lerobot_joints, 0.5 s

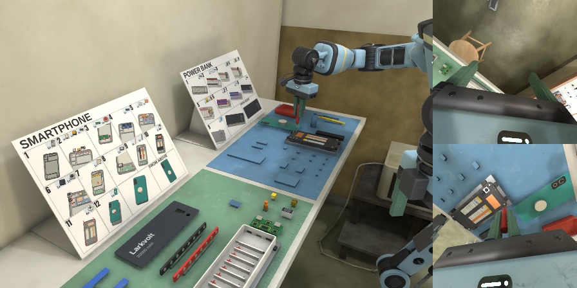R joints 66 65 -46 111 -106 98 -8, 436 -380 920, 0 0 -100, 72 -69 0, 11. L joints 124 93 -90 138 -81 99 -119, 290 389 1041, 0 0 -100, -25 97 0, 110. Torso joints 455. Base. Camera 529 855 1418, 16 -87 -46, -98 -17 0
{"right_j1.pos": 65.9, "right_j2.pos": 64.8, "right_j3.pos": -46.0, "right_j4.pos": 110.7, "right_j5.pos": -105.9, "right_j6.pos": 97.9, "right_j7.pos": -8.4, "right_grip.pos": 10, "left_j1.pos": 123.8, "left_j2.pos": 93.1, "left_j3.pos": -90.1, "left_j4.pos": 138.3, "left_j5.pos": -80.5, "left_j6.pos": 99.4, "left_j7.pos": -119.3, "left_grip.pos": 100, "t1.pos": 454.8, "forward.pos": 0.0, "left.pos": 0.0, "turn_left.pos": 0.0}

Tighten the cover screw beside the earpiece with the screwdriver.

{"right_j1.pos": 68.7, "right_j2.pos": 65.7, "right_j3.pos": -49.5, "right_j4.pos": 110.8, "right_j5.pos": -104.9, "right_j6.pos": 96.7, "right_j7.pos": -68.0, "right_grip.pos": 6, "left_j1.pos": 123.8, "left_j2.pos": 93.1, "left_j3.pos": -90.1, "left_j4.pos": 138.3, "left_j5.pos": -80.5, "left_j6.pos": 99.4, "left_j7.pos": -119.3, "left_grip.pos": 100, "t1.pos": 454.8, "forward.pos": 0.0, "left.pos": -0.1, "turn_left.pos": 0.0}
